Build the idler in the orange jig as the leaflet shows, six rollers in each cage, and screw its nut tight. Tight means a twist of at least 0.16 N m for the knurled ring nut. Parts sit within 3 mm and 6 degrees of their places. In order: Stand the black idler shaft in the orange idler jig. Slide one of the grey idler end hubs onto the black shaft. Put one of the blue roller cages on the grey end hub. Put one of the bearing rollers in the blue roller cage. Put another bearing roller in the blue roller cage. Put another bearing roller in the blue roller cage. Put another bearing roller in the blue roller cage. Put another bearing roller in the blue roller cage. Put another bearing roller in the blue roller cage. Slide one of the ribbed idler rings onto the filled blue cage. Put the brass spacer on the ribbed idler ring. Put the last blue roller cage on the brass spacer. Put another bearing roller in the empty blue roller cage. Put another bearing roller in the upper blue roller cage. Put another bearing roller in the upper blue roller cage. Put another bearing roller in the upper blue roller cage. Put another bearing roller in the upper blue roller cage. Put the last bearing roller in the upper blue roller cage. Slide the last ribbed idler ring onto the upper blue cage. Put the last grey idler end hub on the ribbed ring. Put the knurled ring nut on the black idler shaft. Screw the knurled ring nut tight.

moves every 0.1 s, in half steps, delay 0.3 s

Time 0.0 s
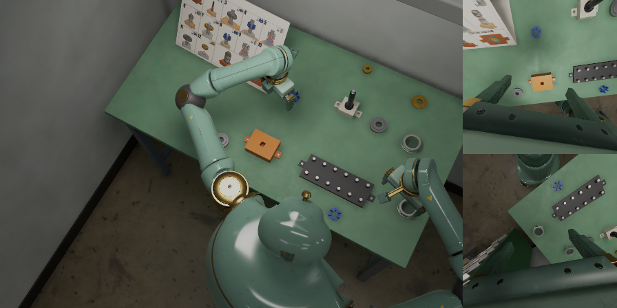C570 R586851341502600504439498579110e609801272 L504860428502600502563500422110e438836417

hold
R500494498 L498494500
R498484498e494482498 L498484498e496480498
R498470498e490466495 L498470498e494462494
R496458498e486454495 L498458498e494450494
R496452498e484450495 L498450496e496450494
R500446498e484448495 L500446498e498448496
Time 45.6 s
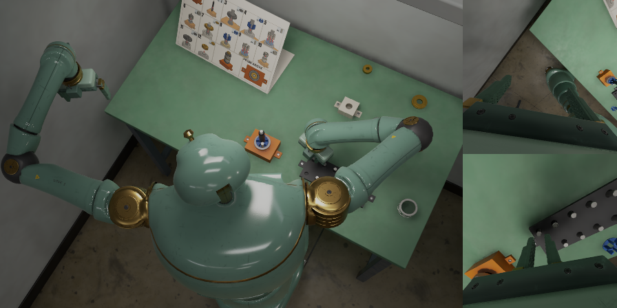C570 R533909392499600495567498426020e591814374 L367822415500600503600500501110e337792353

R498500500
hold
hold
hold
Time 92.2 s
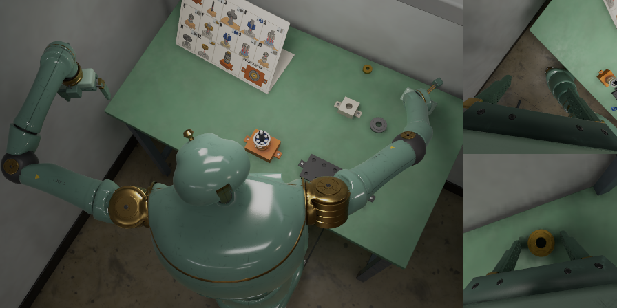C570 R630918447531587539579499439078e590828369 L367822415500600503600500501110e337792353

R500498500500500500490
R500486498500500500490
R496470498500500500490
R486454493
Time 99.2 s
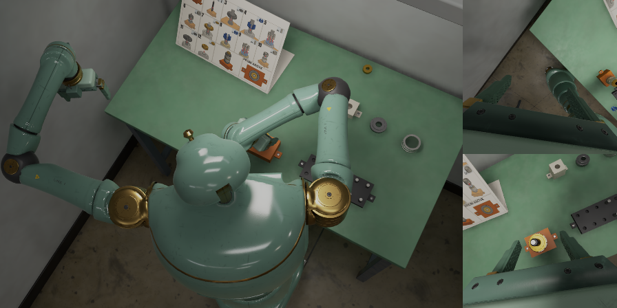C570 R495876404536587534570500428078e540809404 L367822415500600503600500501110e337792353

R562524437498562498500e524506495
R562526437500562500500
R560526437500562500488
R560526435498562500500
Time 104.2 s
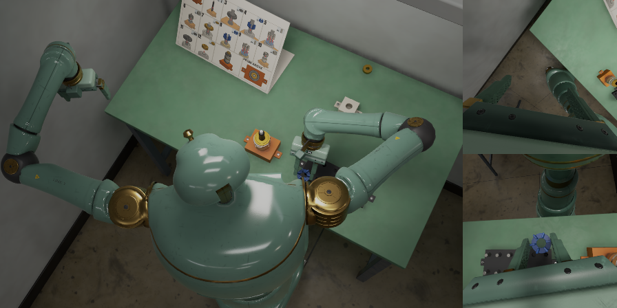C570 R519889373480587455408499540041e592812373 L367822415500600503600500501110e337792353

R422452576502546502500
R430456574502544502500
R443464561502538500500
R455474552502532500500e477480521
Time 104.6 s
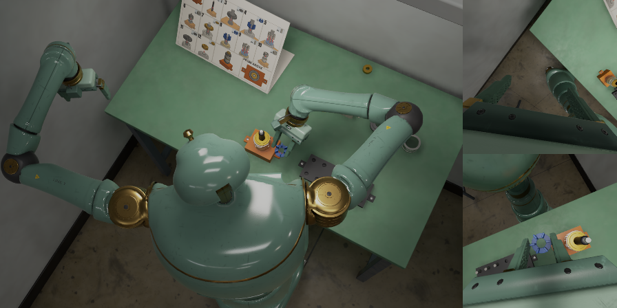C570 R501878391466587464428500569041e584808383 L367822415500600503600500501110e337792353

R468498538502522502500e481494515
R479518523500512502500
R489524511500506500500
R498520504
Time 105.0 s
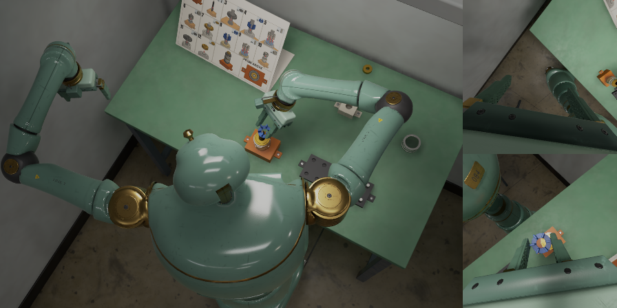C570 R489871404457587475449499586041e578804389 L366822415500600503600500501110e337792353

R500510500
hold
hold
R502500498
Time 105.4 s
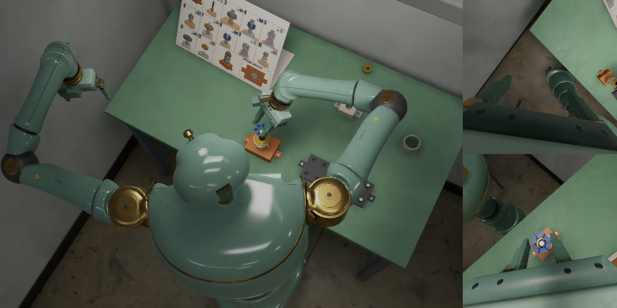C570 R487875407456587477452499588041e575806391 L367822415500600503600500501110e337792353

hold
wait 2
R500508500
R500518500
R500522500
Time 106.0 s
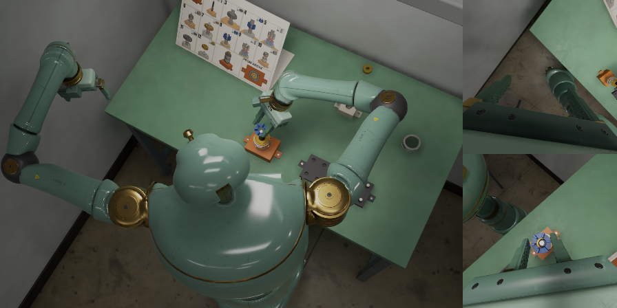C570 R487876406456587477452499588041e575806391 L367822415500600503600500501110e337792353

R500524500
R500522498
R500520498
R502526500
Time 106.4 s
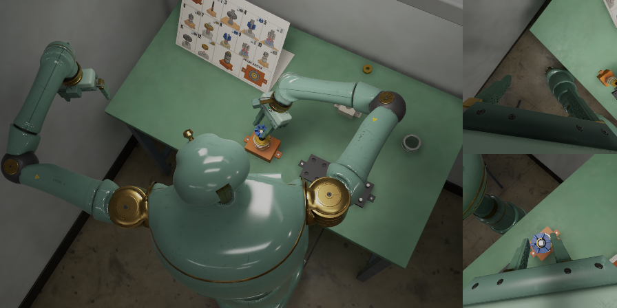C570 R487879407456587477452499588041e574808391 L367822415500600503600500501110e337792353

R502534500
R502532500
R500528500
R500520500
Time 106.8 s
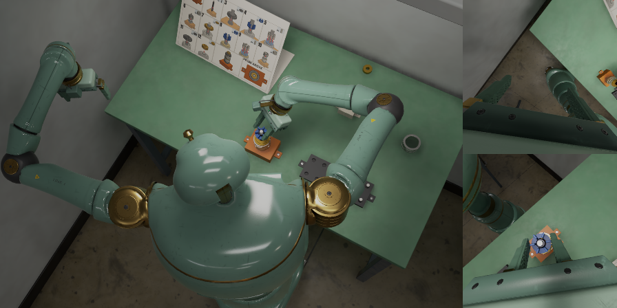C570 R487884407456587477452499588041e574811391 L367822415500600503600500501110e337792353

R500514500
hold
hold
hold
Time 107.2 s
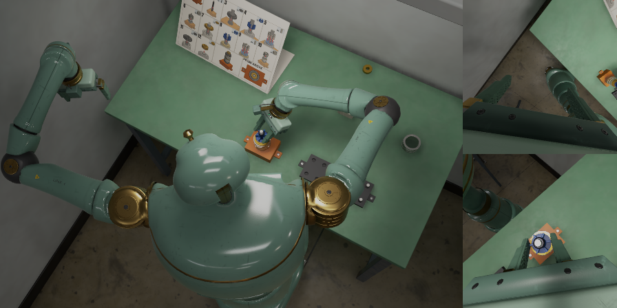C570 R487890407456587477452499588041e573815391 L367822415500600503600500501110e337792353

R500500500500500500525
hold
hold
hold
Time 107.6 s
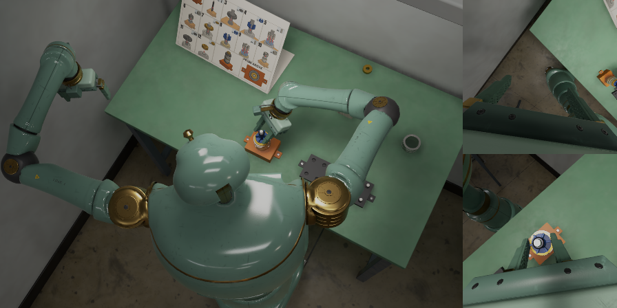C570 R487891407456587477452499588041e572816391 L367822415500600503600500501110e337792353

R502492498
R502482498
R504464502
R506442504
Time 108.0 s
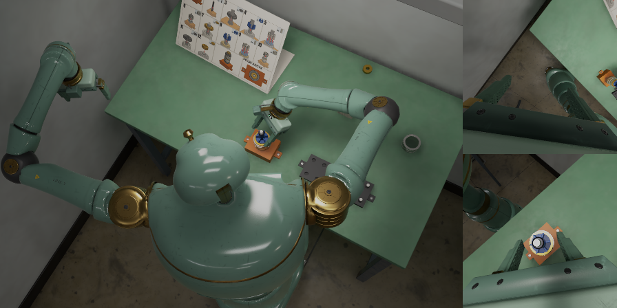C570 R487891407456587477452499588066e572816391 L367822415500600503600500501110e337792353

R510434501502498500500
R518444493502494498500
R533468482502484494500
R552496471507472490500
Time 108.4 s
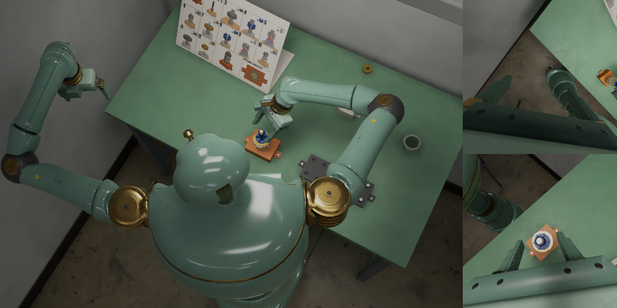C570 R488882407456587477452499588066e574811390 L367822415500600503600500501110e337792353

R570518460511460487500
R587532451513452485500
R597540443517446483460
R602544438519444485460
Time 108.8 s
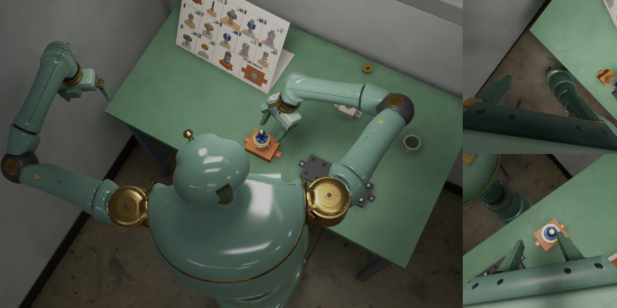C570 R497877403464590475439498579066e579806388 L366822415500600503600500501110e337792353

R598546435521444487461
R592546437521444489500
R588544439523446491500
R590544439522446493500
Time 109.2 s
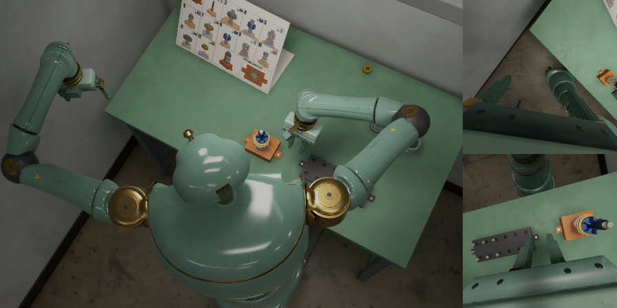C570 R519886390484596478412497548019e588806380 L366822415500600503600500501110e337792353

R583540443522448495500
R575536446520452497500
R561532455518458499500
R544532468514466501500
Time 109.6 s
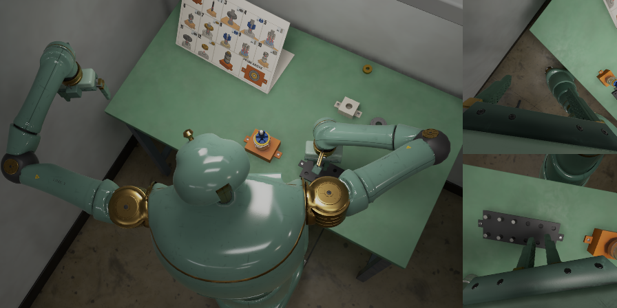C570 R538896377496600491400497508019e599809363 L367822415500600503600500501110e337792353

R529536478510478501500
R517540487
R508538494
R500528498
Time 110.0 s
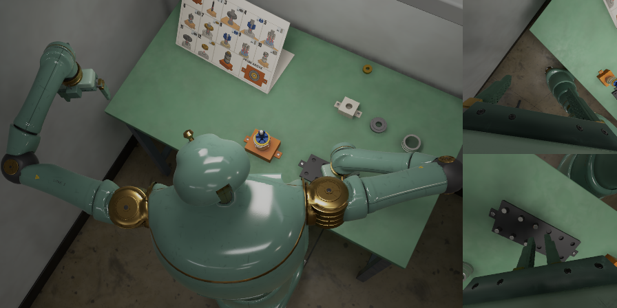C570 R550903368497600503402498479019e606809345 L367822415500600503600500501110e337792353

R498516500
R500506500
R500502500
hold
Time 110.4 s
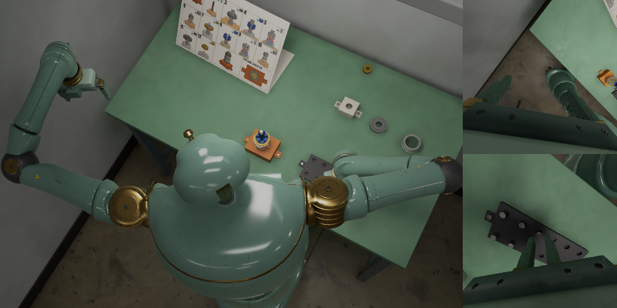C570 R551911367497600503403498477019e606812345 L367822415500600503600500501110e337792353

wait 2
R500504498
R500510498
R498514498
R498512500
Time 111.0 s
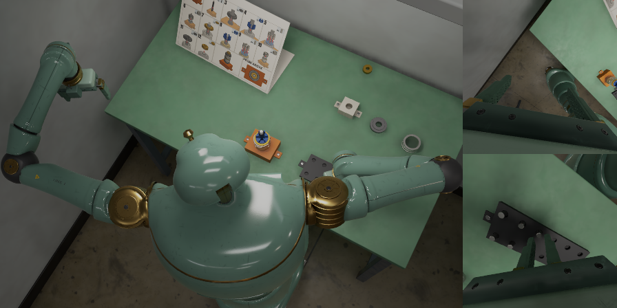C570 R552912367497600504403498477019e606812346 L367822415500600503600500501110e337792353

hold
R502502500500500500480
hold
hold
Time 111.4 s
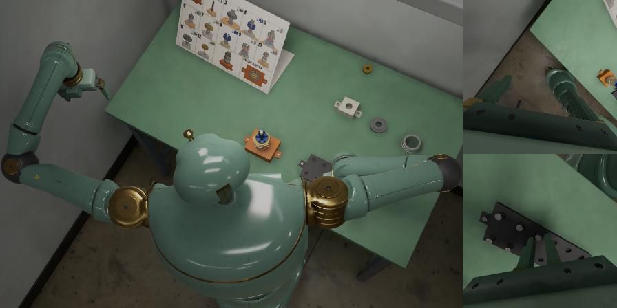C570 R551914367497600504403498477019e605814347 L367822415500600503600500501110e337792353

hold
R500498500
R498486500
R498472500
R492458506
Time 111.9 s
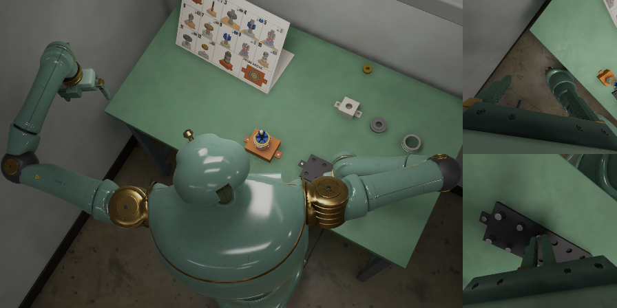C570 R552914367497600504403498477010e605814347 L367822415500600503600500501110e337792353

R483450513
R466460534
R445472553
R430476568
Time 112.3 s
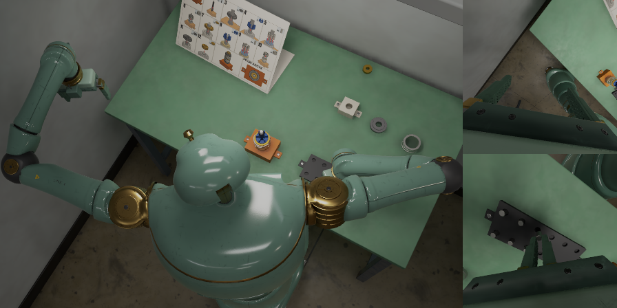C570 R550907368497600504403498477010e606811345 L367822415500600503600500501110e337792353

R422474576
R416472577
R416472577
R418474578
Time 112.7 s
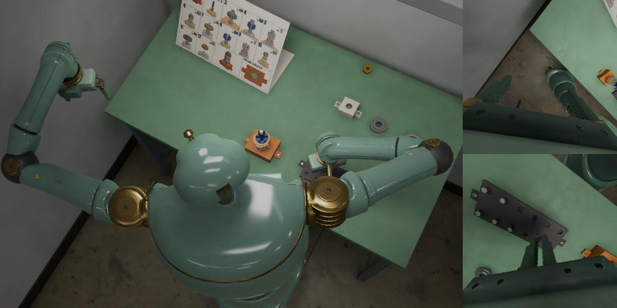C570 R538901381497600503403498477010e601813358 L367822415500600503600500501110e337792353

R415474581
R415474583
R417472580
R422472572
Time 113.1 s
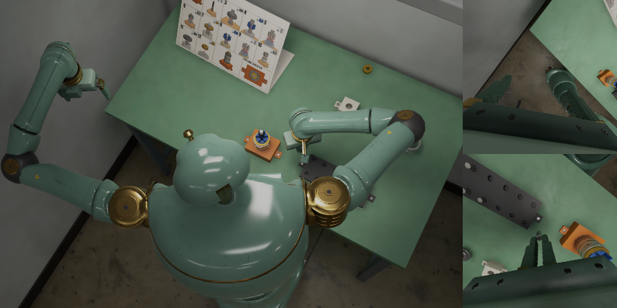C570 R519895398498600503403498477010e587814379 L367822415500600503600500501110e337792353

R427476560
R434488536
R439496515
R456502494
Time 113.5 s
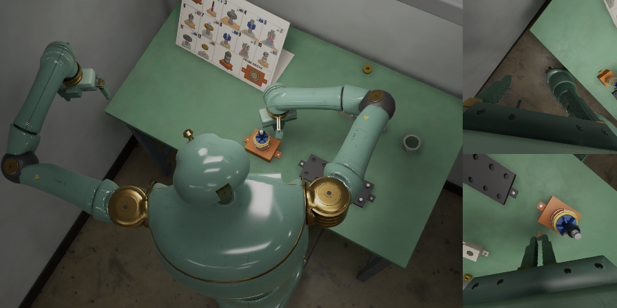C570 R501889415498600503403498477010e569811394 L366822415500600503600500501110e337792353

R473506482
R487506475
R495506476500500502500
R501506482
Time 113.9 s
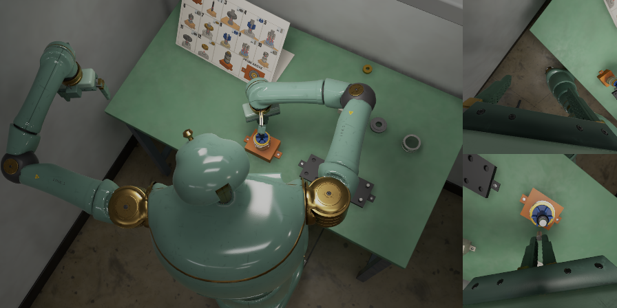C570 R489889417497600503403498477010e557811399 L366822415500600503600500501110e337792353

R501506488
R500502494
R500500498
hold
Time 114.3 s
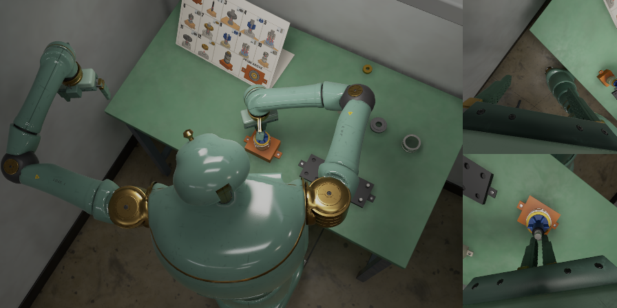C570 R488890413496600504403497477010e556812399 L367822415500600503600500501110e337792353

hold
R500500500500500500514
R500500500500500500506
hold
hold
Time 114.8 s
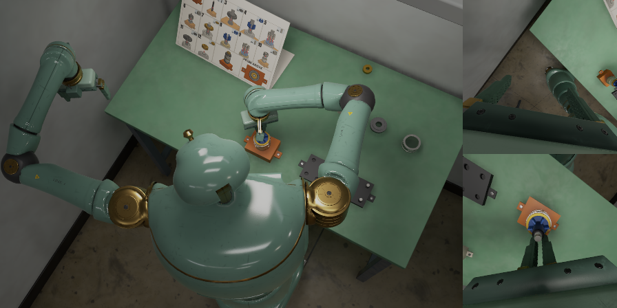C570 R488891412497600503403497477010e557813399 L367822415500600503600500501110e337792353

R500494500
R500484500
R501480512
R504484530
R518492537500496500500
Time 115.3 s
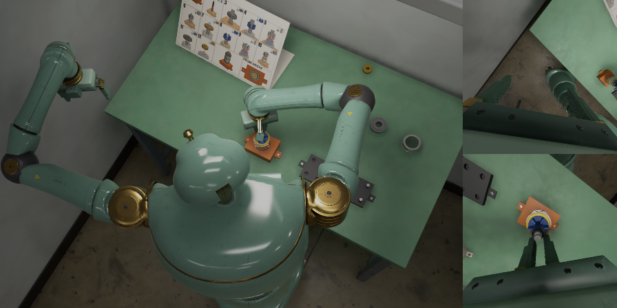C570 R488890412497600503403497477016e556813399 L367822415500600503600500501110e337792353

R540498528500492500500
R564506504500488500504
R582514475500482500500
R593522453500478500500
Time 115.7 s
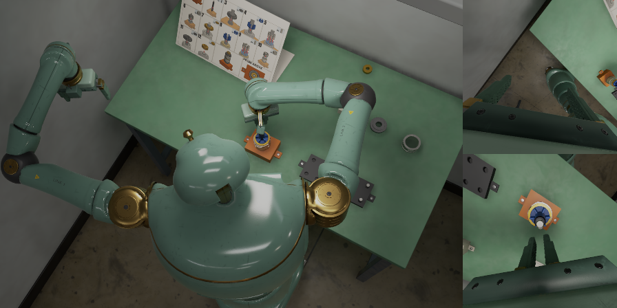C570 R490887418497600503403497476016e557811399 L366822415500600503600500501110e337792353

R595528441500476498500
R596530437500476498500
R594528435500478500500
R594526433500478500500
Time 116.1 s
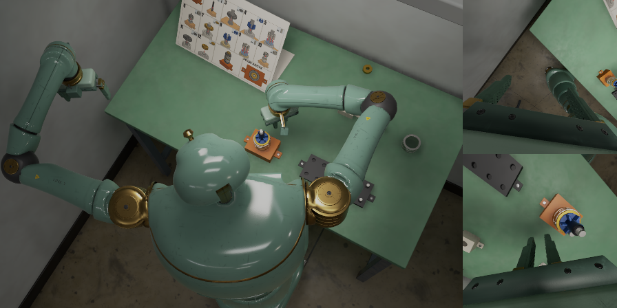C570 R507890414496600503407497464020e573812391 L367822415500600503600500501110e337792353

R594528431500476500500
R592528431498476498500
R594528433498478498500
R587526441500480500500
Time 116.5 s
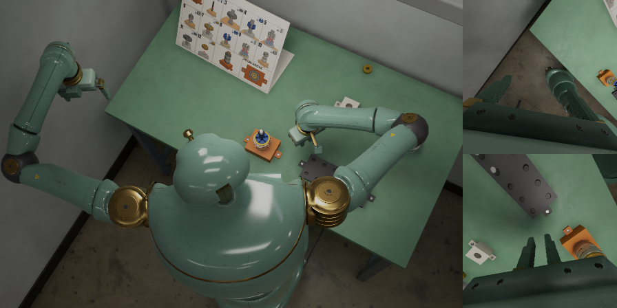C570 R528896400495600503415498448020e591814375 L367822415500600503600500501110e337792353

R577522446500480500500
R560522457500484498500
R540528470500490498500
R523530483
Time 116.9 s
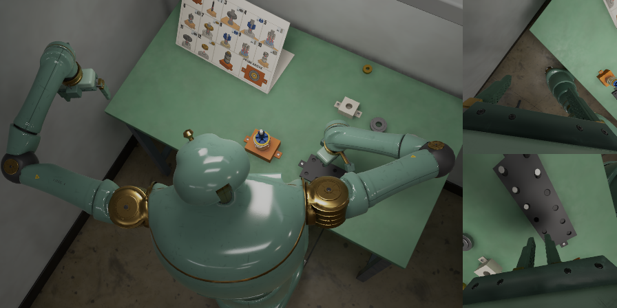C570 R548903386495600502425497434020e603812354 L367822415500600503600500501110e337792353

R510526495
R502518498
R500508500500500500500
hold
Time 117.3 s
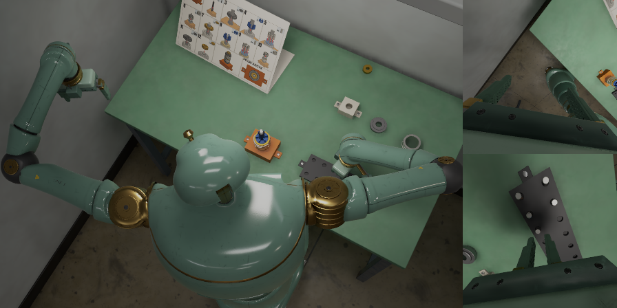C570 R558908379496600501431498428020e606811345 L367822415500600503600500501110e337792353

hold
R500500500
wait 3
R500506500
R498514500
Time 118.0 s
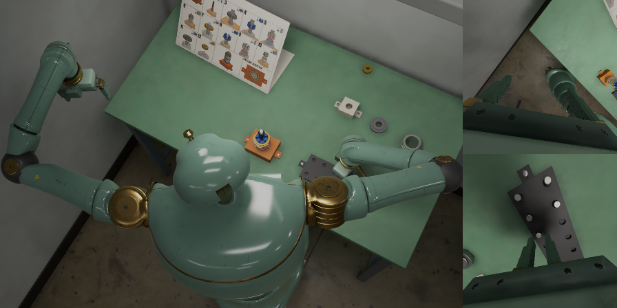C570 R558911379496600501431498428020e606812346 L367822415500600503600500501110e337792353

R498516500
R500512502
R500506500
R500502500500500500480
hold
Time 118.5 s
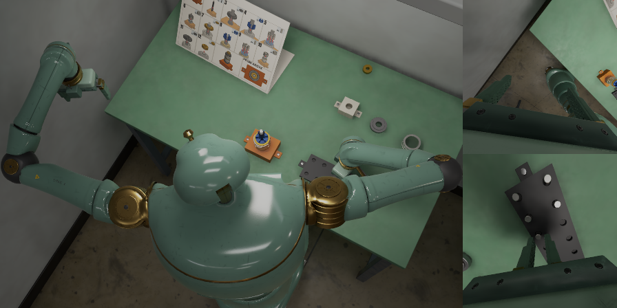C570 R558914379496600501431498428020e605813347 L367822415500600503600500501110e337792353

hold
hold
hold
R500488500
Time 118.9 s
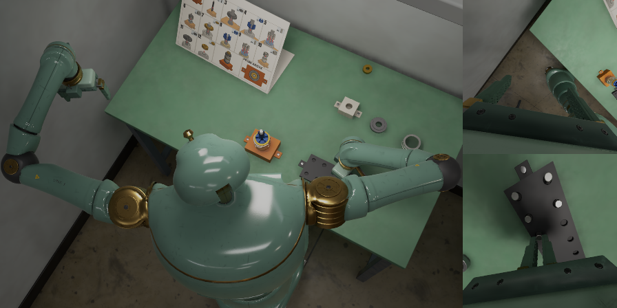C570 R558914379496600501431498428010e605814348 L367822415500600503600500501110e337792353

R500474500
R494458504
R481450511
R458458528500492500500e492492536
R436472542500484500500
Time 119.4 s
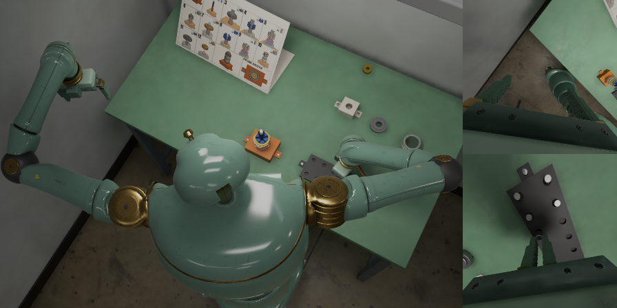C570 R558911379496600501431498428010e605812346 L367822415500600503600500501110e337792353

R419478554498482500500
R406476561498482500500
R402474565500480500500
R400472565502478502500
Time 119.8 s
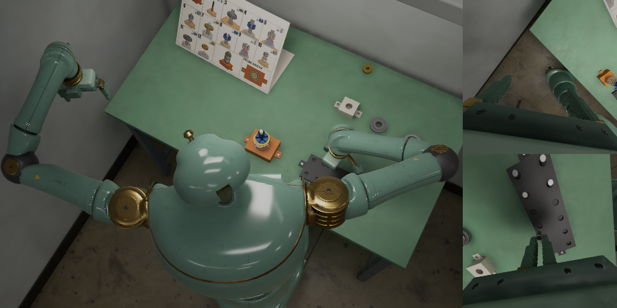C570 R547902386496600501436498423010e603811353 L367822415500600503600500501110e337792353

R400470565502480502500
R400468565500480500500
R402470565500480500500
R404474563502480500500
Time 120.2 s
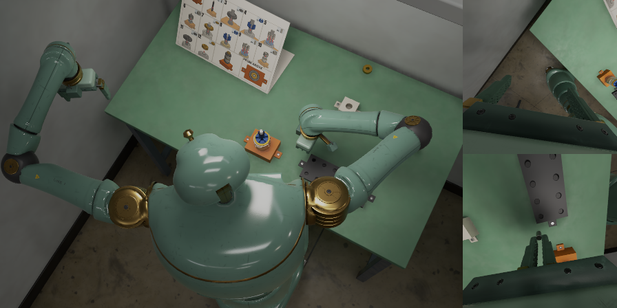C570 R526897400495600500449498414010e591814375 L367822415500600503600500501110e337792353

R402476561502480502500
R401476555502478502500
R406484531502480500500
R414492503502486500500
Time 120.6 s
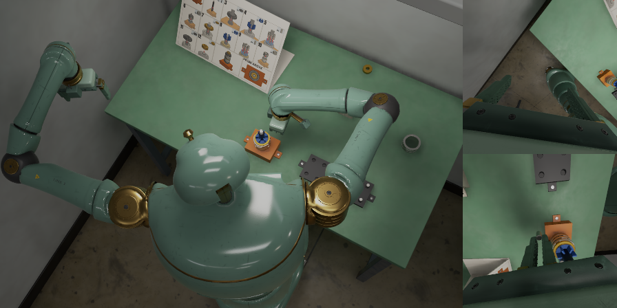C570 R504891414496600499463498407010e572813392 L366822415500600503600500501110e337792353

R437500476502488502500
R462504458500488502500
R484506457500492500500
R500504466500494500500
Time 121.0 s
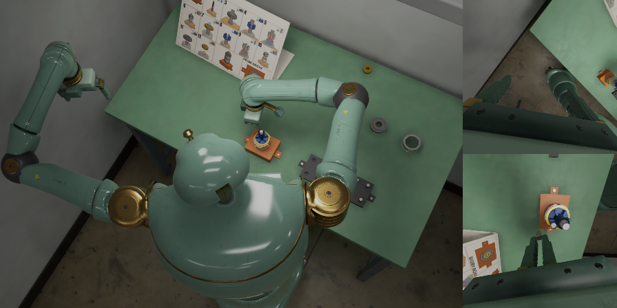C570 R484888419496600499475498403010e553812401 L366822415500600503600500501110e337792353

R513502475
R521504481
R517506487
R510506493
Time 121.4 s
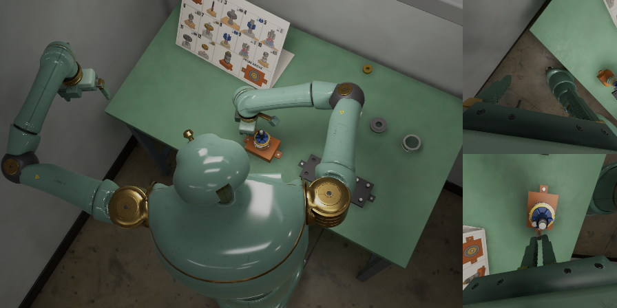C570 R482889411495600499482498402010e550813401 L366822415500600503600500501110e337792353

hold
R502502500
hold
hold
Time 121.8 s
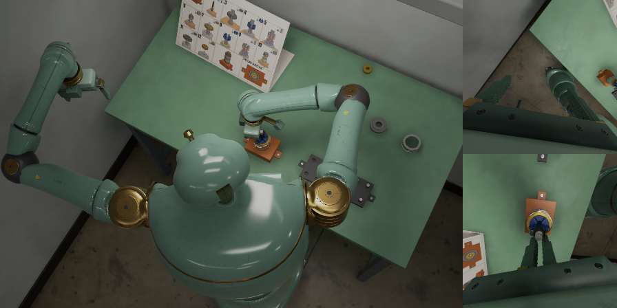C570 R485890409495600499481498402010e553814400 L367822415500600503600500501110e337792353

R502498498500500500514
R502498498500500500505
R500498500
R498490502
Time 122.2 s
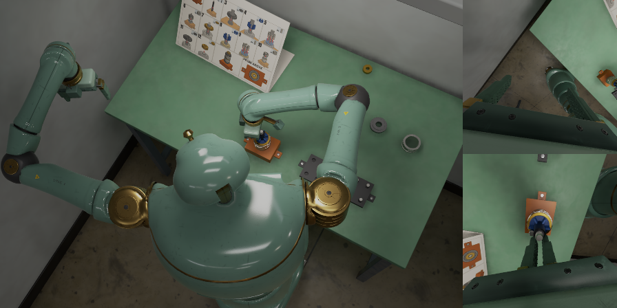C570 R485891409495600499481498402012e553814400 L366822415500600503600500501110e337792353

R494482504
R477484509
R461490510
R457494490500496500500
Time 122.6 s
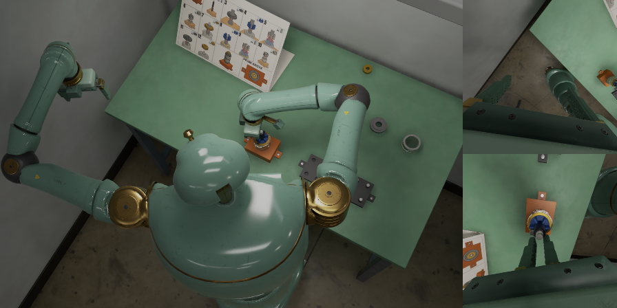C570 R484889409495600499481498402015e553813400 L367822415500600503600500501110e337792353

R464496462500492500500
R487498439500490500500
R518500427500488500505
R556508429500486500500
